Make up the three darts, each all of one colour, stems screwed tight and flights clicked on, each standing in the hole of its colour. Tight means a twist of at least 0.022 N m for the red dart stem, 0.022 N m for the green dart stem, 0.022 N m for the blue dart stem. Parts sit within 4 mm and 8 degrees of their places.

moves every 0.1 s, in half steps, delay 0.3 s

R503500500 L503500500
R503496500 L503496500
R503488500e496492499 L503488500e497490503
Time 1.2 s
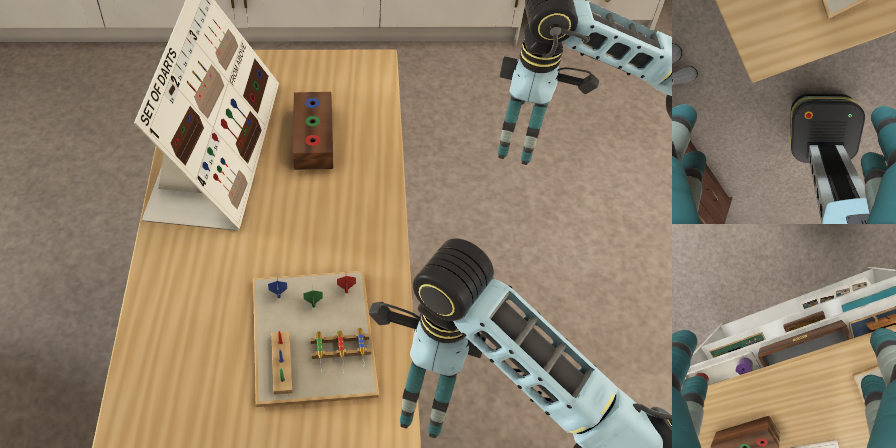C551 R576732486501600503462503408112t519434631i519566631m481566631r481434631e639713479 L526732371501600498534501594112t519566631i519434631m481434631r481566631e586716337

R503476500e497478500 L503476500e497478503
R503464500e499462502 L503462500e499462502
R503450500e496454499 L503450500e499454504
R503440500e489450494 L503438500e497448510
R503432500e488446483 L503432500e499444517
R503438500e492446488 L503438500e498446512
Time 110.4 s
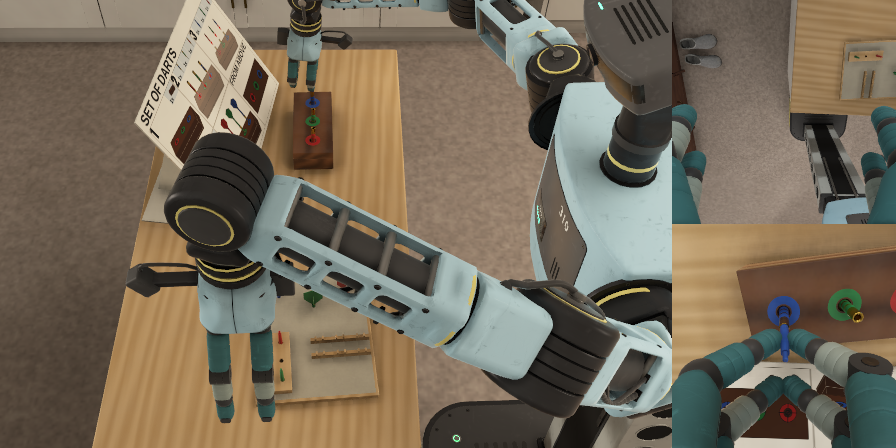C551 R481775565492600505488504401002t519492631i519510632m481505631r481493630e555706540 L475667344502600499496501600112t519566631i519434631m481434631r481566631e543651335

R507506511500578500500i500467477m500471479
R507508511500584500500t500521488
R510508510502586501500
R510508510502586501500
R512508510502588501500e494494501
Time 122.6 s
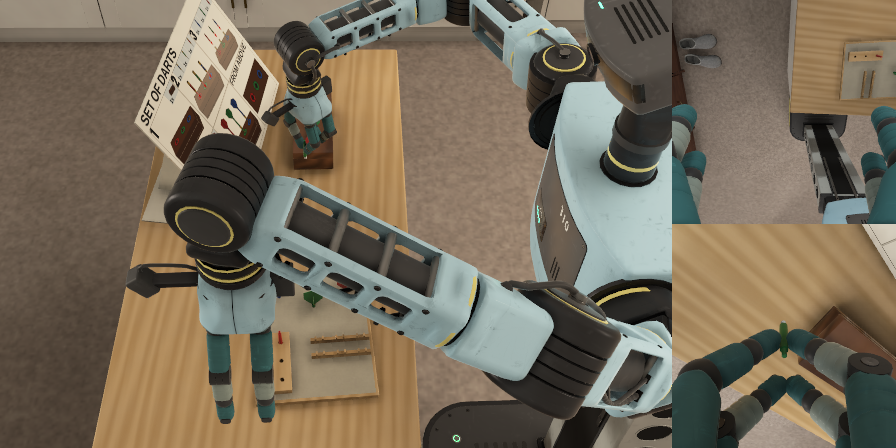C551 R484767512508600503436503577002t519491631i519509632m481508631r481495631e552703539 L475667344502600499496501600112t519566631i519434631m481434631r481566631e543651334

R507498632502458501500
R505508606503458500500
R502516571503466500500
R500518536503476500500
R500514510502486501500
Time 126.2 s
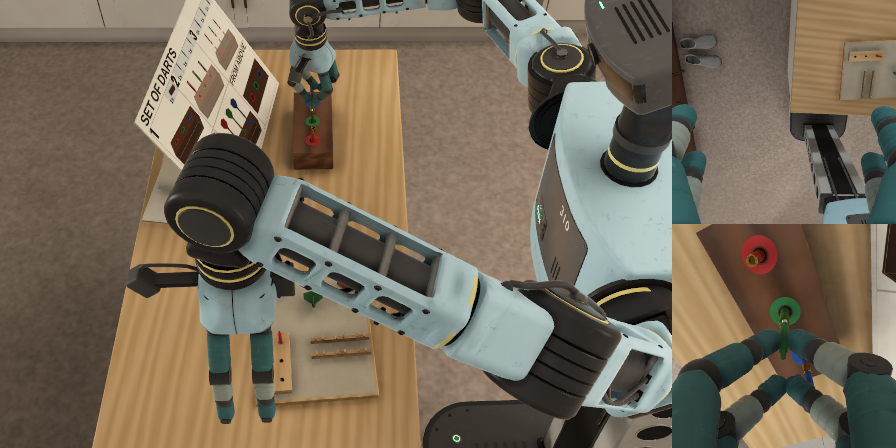C551 R486772548506600507408503539002t519491631i519509632m481508631r481495631e559704541 L475667344502600499496501600112t519566631i519434631m481434631r481566631e543651335

R504502501
R503504500
R501504498
R501502498
hold
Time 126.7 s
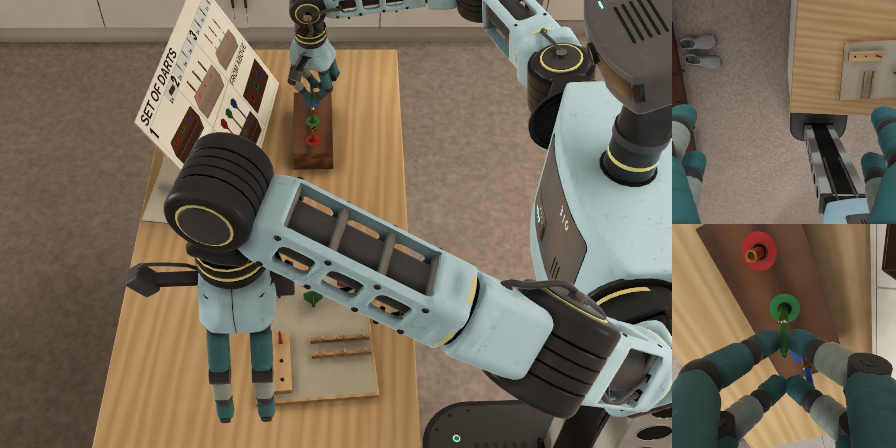C551 R486772548506600507408503539002t519491631i519509632m481508631r481495631e559704541 L475667344502600499496501600112t519566631i519434631m481434631r481566631e543651334

hold
hold
hold
R503498497
R502498494
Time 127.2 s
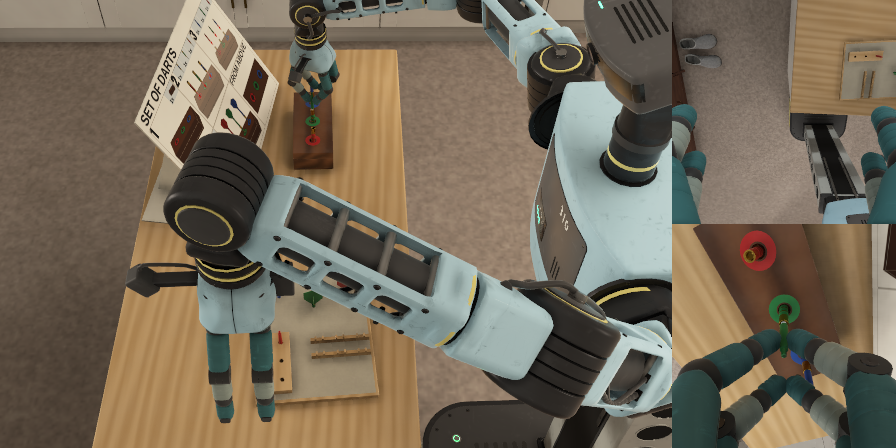C551 R486773548506600507408503539002t519491631i519509632m481508631r481495631e559704541 L475667344502600499496501600112t519566631i519434631m481434631r481566631e543651334

hold
R504498495
hold
hold
hold
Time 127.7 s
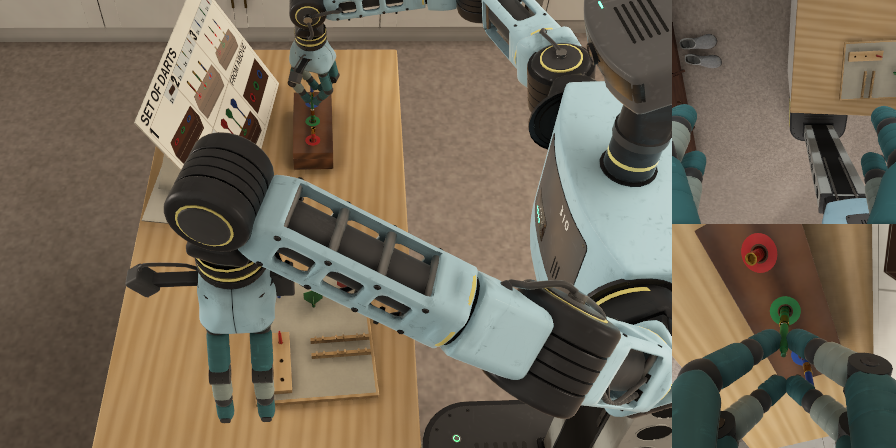C551 R486773548506600507408503539002t519491631i519509632m481508631r481495631e559704541 L475667344502600499496501600112t519566631i519434631m481434631r481566631e543651334

R501494498
R501490498
R503488500
R506492502
R506498502
R504502501
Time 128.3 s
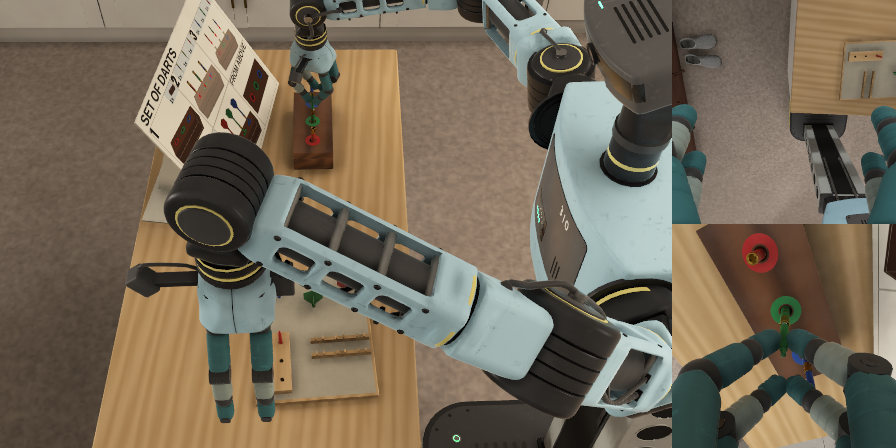C551 R486772548506600507408503539002t519491632i519509632m481508631r481495631e559704541 L475667344502600499496501600112t519566631i519434631m481434631r481566631e543651334

R503504500
R501504498
hold
hold
hold
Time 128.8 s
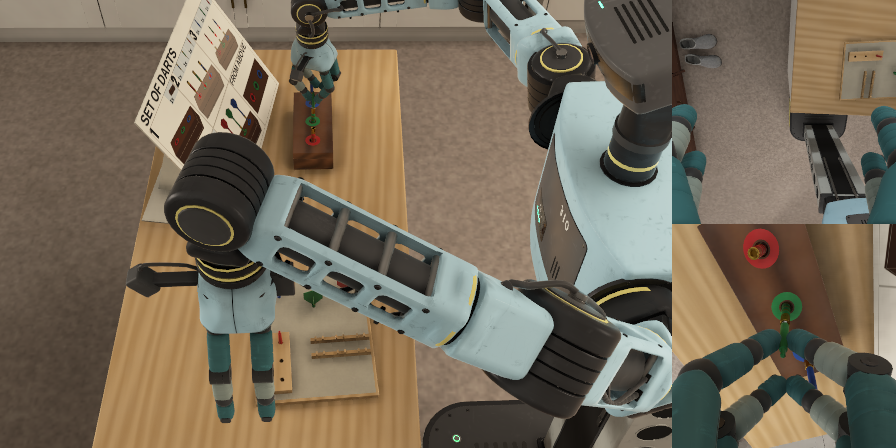C551 R487772549506600507408503539002t519491632i519509632m481508631r481495631e559704541 L475667344502600499496501600112t519566631i519434631m481434631r481566631e543651334

R501498498t500504498i500493497m500495498r500505498
R498500499t500505498i500492497m500494498r500506497
R498502499
R501504498500508500500t500505498i500491497
R508502493500548500500
R514502488500594500500
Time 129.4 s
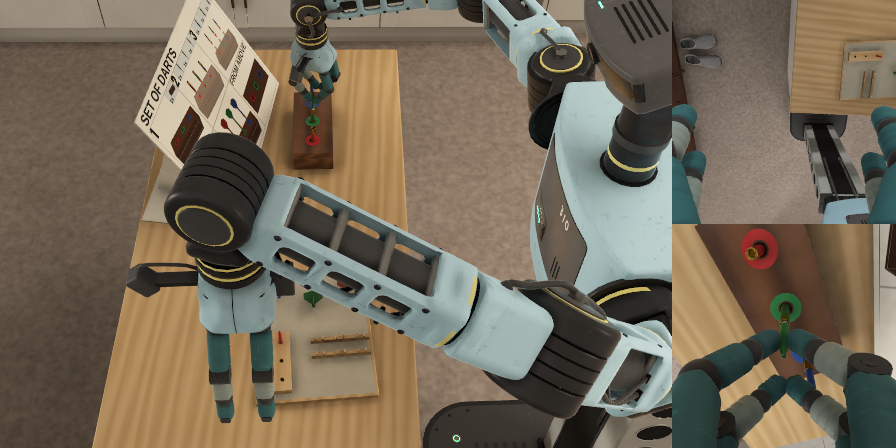C551 R486773549506600507408503539002t519491631i519509632m481508631r481495631e559704541 L475667344502600499496501600112t519566631i519434631m481434631r481566631e543651334

R517502485500628500500e494496501
R515502481500642500500e497494500
R511502480500644500500
R506502477501644498500
R502502476501644498500
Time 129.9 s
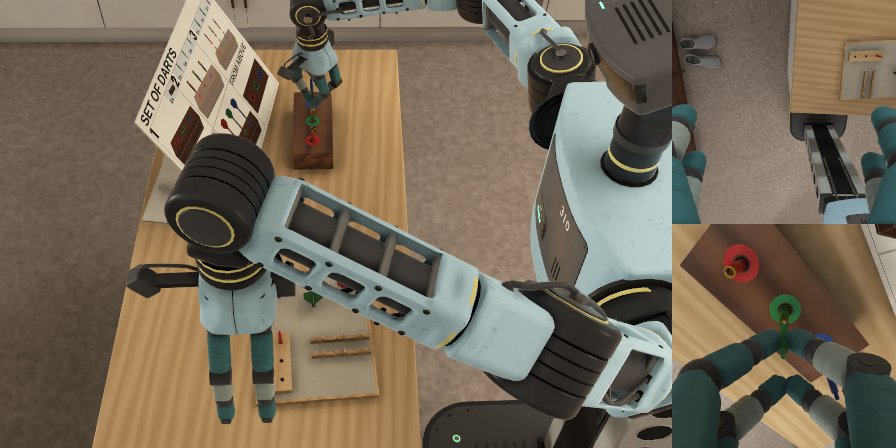C551 R486773547508600503442503581001t519491631i519509632m481508631r481495631e558704541 L475667344502600499496501600112t519566631i519434631m481434631r481566631e543651334

R498502478500646500500
R493502479500646500500
R489502481500646500500
R485502483498644499500
R483502486500644500500
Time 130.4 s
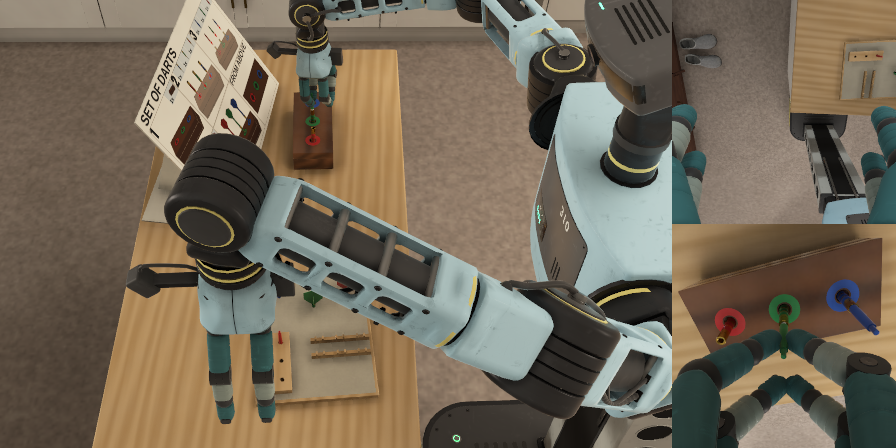C551 R483773545507600495534502594001t519491631i519509632m481508631r481495631e558704541 L475667344502600499496501600112t519566631i519434631m481434631r481566631e543651335

R481502492499644502500
R480502497500646500500
R480502502499646502500e494498501
R482502506500646500500e496494499
R484502510499644502500
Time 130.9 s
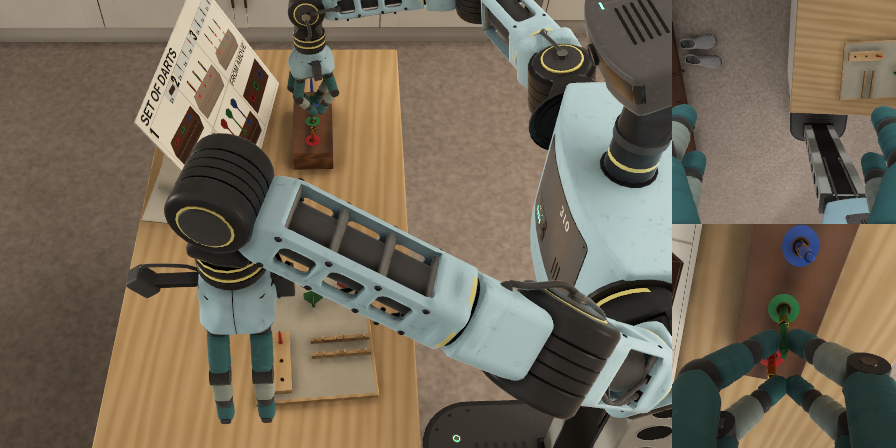C551 R480773546499600492599502514001t519491631i519509632m481508631r481495631e558704541 L475667344502600499496501600112t519566631i519434631m481434631r481566631e543651335

R486502514499644502500
R491502518499644502500
R495502519500646500500
R499502520500646500500
R502502520500646500500
